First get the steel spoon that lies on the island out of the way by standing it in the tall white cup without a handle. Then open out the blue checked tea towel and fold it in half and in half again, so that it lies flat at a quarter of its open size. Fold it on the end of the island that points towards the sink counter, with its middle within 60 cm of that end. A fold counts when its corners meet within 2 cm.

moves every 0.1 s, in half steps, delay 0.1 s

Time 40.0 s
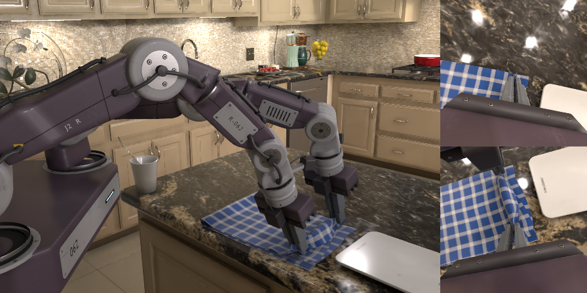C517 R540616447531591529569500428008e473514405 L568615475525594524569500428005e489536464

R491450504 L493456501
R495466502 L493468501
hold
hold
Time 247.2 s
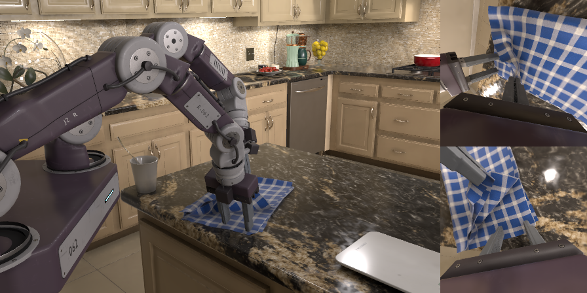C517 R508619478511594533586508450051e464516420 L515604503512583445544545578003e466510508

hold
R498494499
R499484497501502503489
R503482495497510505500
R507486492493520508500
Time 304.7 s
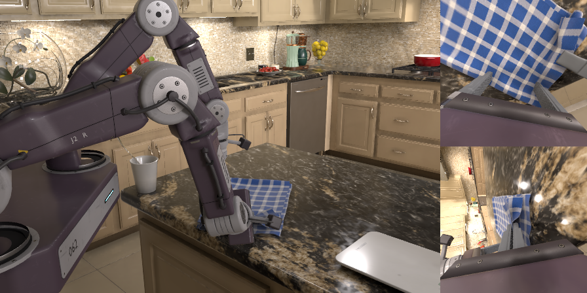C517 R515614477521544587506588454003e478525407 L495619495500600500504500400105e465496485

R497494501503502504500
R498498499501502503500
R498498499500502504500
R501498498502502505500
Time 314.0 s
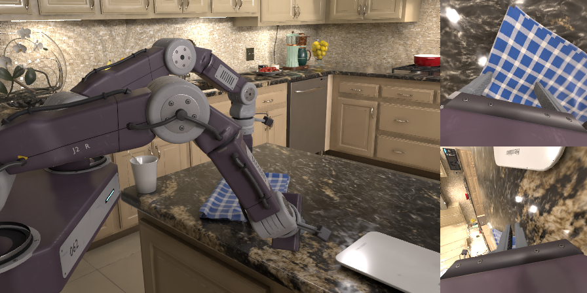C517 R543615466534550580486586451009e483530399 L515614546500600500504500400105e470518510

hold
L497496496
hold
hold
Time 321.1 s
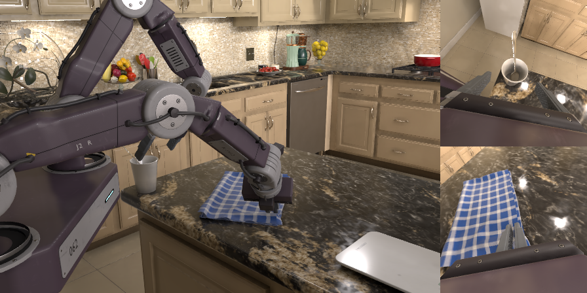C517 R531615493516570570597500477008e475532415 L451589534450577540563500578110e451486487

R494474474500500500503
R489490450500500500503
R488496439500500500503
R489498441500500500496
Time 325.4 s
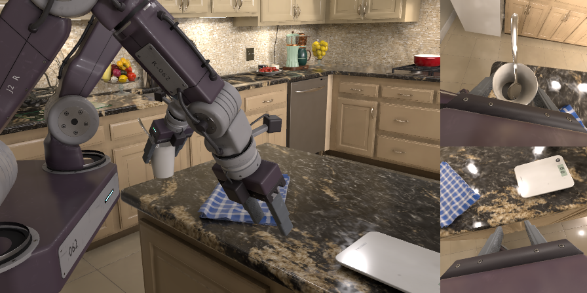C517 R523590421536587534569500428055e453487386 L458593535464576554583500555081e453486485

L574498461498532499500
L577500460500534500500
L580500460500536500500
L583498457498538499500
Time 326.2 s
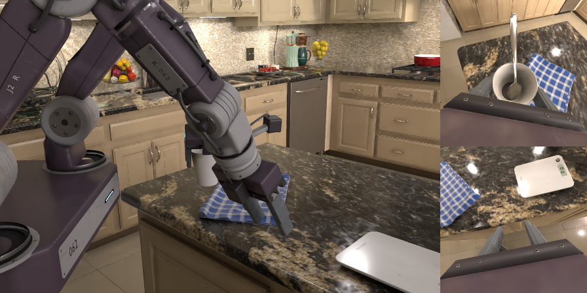C517 R523590421536587534569500428055e453487386 L493593518496576565600501505081e459489472

L588498453498540499500
L588498453500540500500
L587498455500540500500
L585498454499540497500
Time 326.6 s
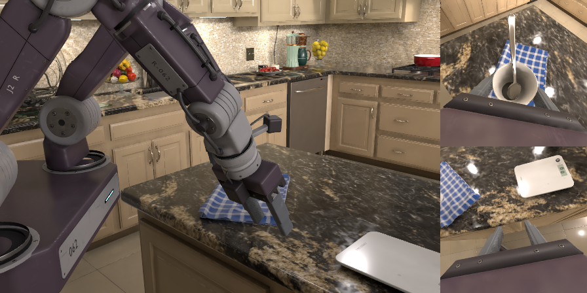C517 R523590421536587534569500428055e453487386 L512593508514577563597501477081e463491468

L583498454499538497500
L581498453499536497500
L577498456500536500500
L573496458500534500500
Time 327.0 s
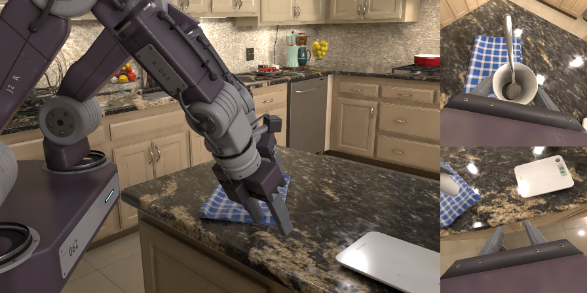C517 R523590421536587535569500428055e453487386 L529593499530577557588501452081e466494465

L571496459499532497500
L565498461499530497500
L558498466500528500500
L554500468500526500500
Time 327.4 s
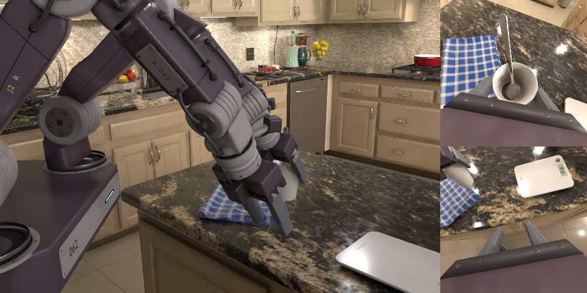C517 R523590421536587535569500428055e453487386 L543593492541577549576501434081e469497464

L548514472499524497500
L540532477499520497500
L524546486500512500500
L508552493
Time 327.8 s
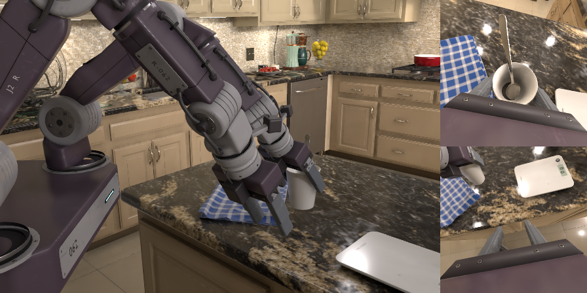C517 R523590421536587535569500428055e453487386 L552600487548577543566501425081e474503463

L499544497
L497530498
L496516500
L496506500
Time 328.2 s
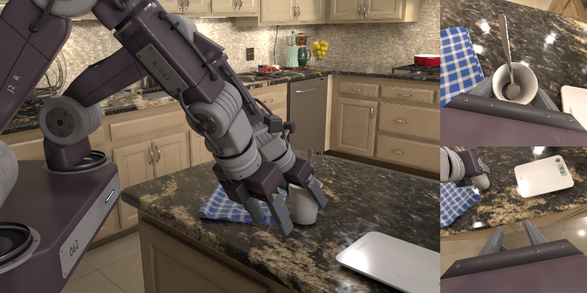C517 R523590421536587535569500428055e453487386 L552607487548577542566501425081e477507463

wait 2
L498500499
L498502499500500500510
L498502499498500499507
hold
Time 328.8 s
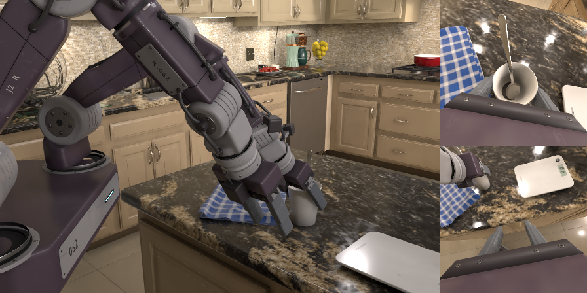C517 R523590420536587535569500428055e453487386 L552608487548577543566501425081e477508463

hold
L497498501500500500522
L497498501
hold
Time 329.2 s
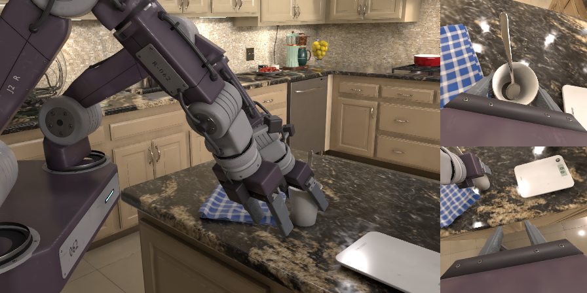C517 R523590421536587535569500428055e453487386 L552608487548577542566500425093e477508463

hold
hold
hold
L495494497
L483476489
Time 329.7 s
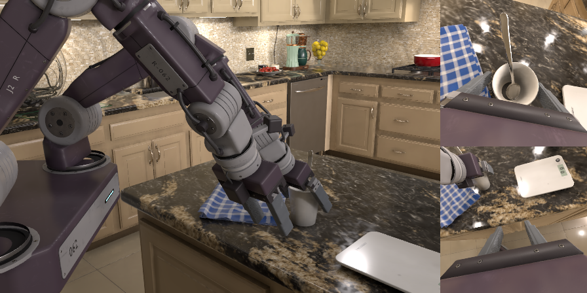C517 R523590421536587535569500428055e453487386 L552608487548577542566500425110e477508463

L470454476
L458436465
L450426458
L448422457
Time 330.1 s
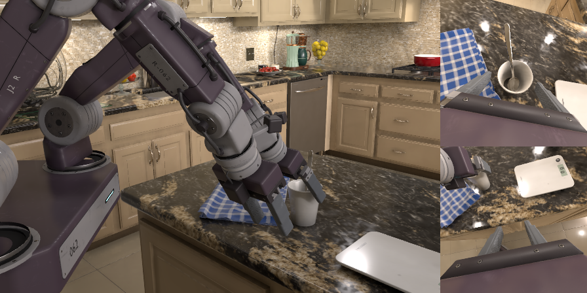C517 R523590421536587535569500428055e453487386 L544596480549577542566500425110e468497460

L446424461
L430424486
L418430512
L439456514
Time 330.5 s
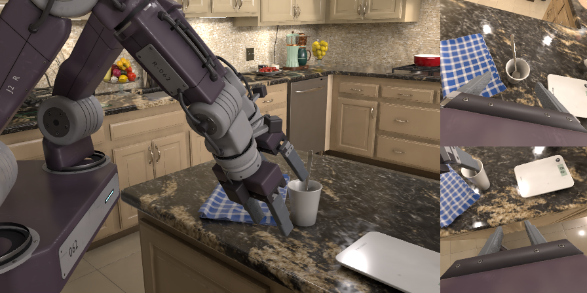C517 R523590420536587535569500428055e453487386 L531580476549576542565500424110e452485461

R497498501500500500500
hold
hold
hold
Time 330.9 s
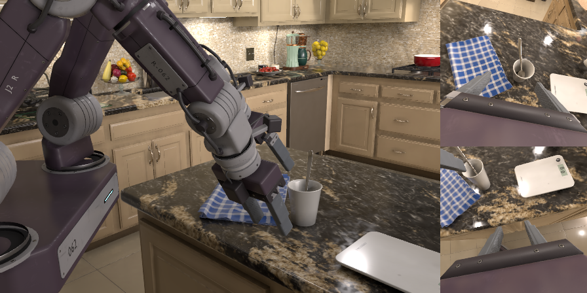C517 R523590420536587535569500428055e453487386 L528578477548577542566500425110e449484461

hold
hold
hold
hold
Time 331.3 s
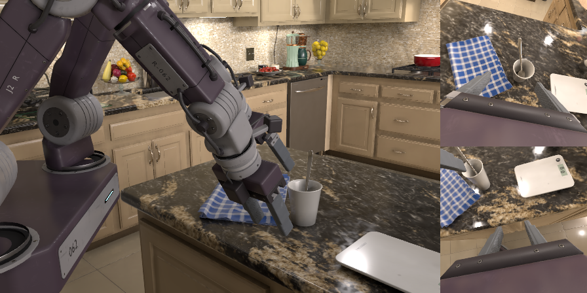C517 R523590421536587535569500428055e453487386 L528578477548577542566500425110e449484461

hold
hold
hold
hold
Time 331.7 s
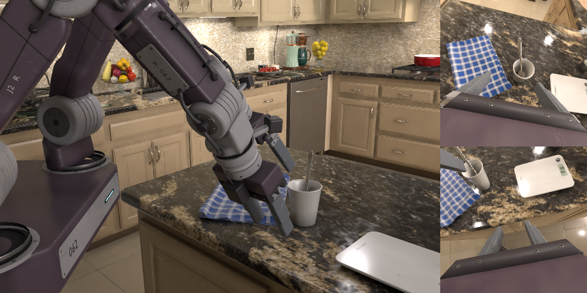C517 R523590420536587535569500428055e453487386 L528578477548577542566500425110e449484461

hold
hold
hold
L497498501
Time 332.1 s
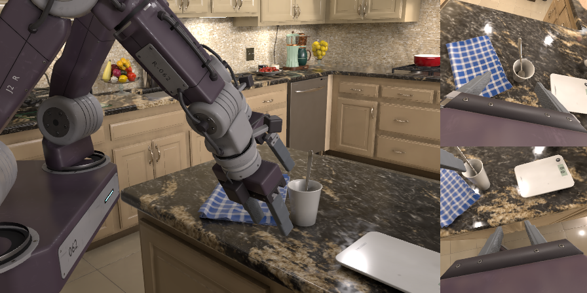C517 R523590420536587535569500428055e453487386 L528578477548577542566500425110e449484461

done
